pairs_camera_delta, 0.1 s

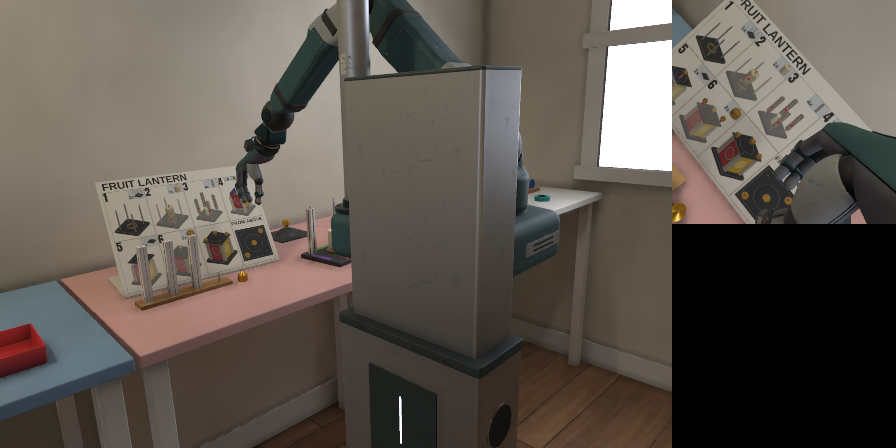R -216 -66 1290, 5 97 24, -71 -13 69, 34, tips 15 22 125, 21 71 125, 4 71 126. Base. Camera 437, -4 -97 -24

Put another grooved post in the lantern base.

position x=+0 y=+0 z=+0 rotation rx=-0.1 ry=-0.1 rz=+0.1 grip=+1 thumb thumb_x=+0 thumb_y=+0 thumb_z=-1 index index_x=+0 index_y=+0 index_z=+0 middle middle_x=+0 middle_y=+0 middle_z=+0 | base forward=-60 left=+1 turn_left=-1.1
